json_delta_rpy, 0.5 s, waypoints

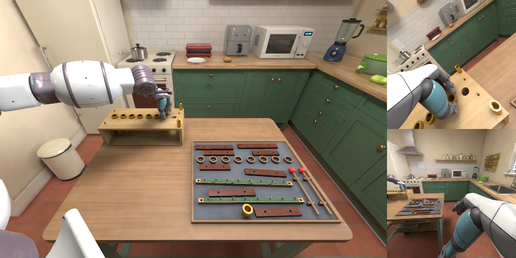R 401 -551 1152, -7 55 -83, 92 36 15, 119, tips 21 -13 152, 30 130 154, 6 130 155. L 633 607 939, 1 0 -100, -85 -53 -1, 22, tips 22 -36 153, 34 -79 154, 8 -79 154. Base. Head 40 38. Camera 212 56 1370, 60 51 -61, 65 -76 0

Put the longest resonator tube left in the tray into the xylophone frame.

{"right": {"position": {"x": -0.2, "y": -0.1, "z": 0.0}, "thumb": {"thumb_x": -0.1, "thumb_y": 0.1, "thumb_z": 0.0}, "index": {"index_x": 0.1, "index_y": -0.1, "index_z": 0.0}, "middle": {"middle_x": -0.1, "middle_y": 0.0, "middle_z": 0.0}}, "left": {"position": {"x": -0.4, "y": -0.1, "z": 0.2}, "grip": 0.20, "thumb": {"thumb_x": 0.5, "thumb_y": 0.6, "thumb_z": 0.1}, "index": {"index_x": 0.0, "index_y": -1.2, "index_z": 0.1}, "middle": {"middle_x": 0.0, "middle_y": -1.0, "middle_z": 0.0}}, "base": {"forward": 0.0, "left": -0.1, "turn_left": 0.0}}
